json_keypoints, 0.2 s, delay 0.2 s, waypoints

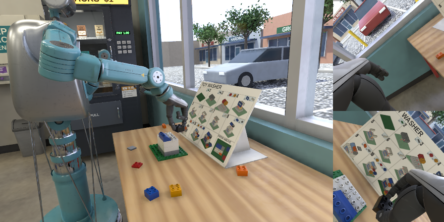R 412 -492 134, 0 -1 -100, 100 4 0, 14, tips 15 26 124, 15 67 125, 6 44 64. L 396 104 242, 0 0 -100, -100 0 0, 96, tips 15 12 123, 21 -106 124, 4 -106 125. Base. Camera 24 -1159 385, 44 87 -24, 88 -47 -7
{"right": {"points": [411.8, -489.8, 254.3, 394.6, -492.3, 134.3, 428.6, -490.8, 134.2], "thumb": [15.1, 26.3, 124.2], "index": [15.4, 66.9, 125.4], "middle": [6.5, 44.0, 64.3]}, "left": {"points": [396.5, 103.7, 362.2, 338.4, 103.7, 242.2, 454.4, 103.7, 242.2], "thumb": [15.2, 12.0, 123.1], "index": [21.2, -105.7, 124.2], "middle": [4.1, -106.2, 125.3]}, "base": [0.0, 0.0, 0.000]}

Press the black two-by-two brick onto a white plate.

{"right": {"points": [390.7, -399.9, 250.3, 380.4, -398.6, 130.3, 401.2, -401.1, 130.3], "thumb": [16.9, 46.8, 118.5], "index": [18.3, 46.5, 118.8], "middle": [6.5, 45.0, 62.3]}, "left": {"points": [396.4, 103.5, 362.6, 338.4, 103.5, 242.6, 454.4, 103.5, 242.6]}, "base": [0.3, -0.2, 0.000]}
